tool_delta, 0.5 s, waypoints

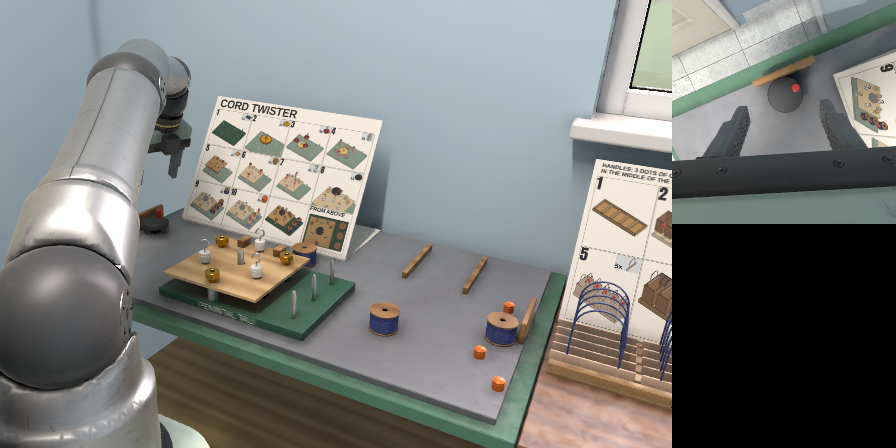R -359 392 1197, -24 94 22, 70 1 72, 70. Base. Camera 539, 2 38 93, 100 -5 0

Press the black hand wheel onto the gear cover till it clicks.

R495499556500501499500 B500500500
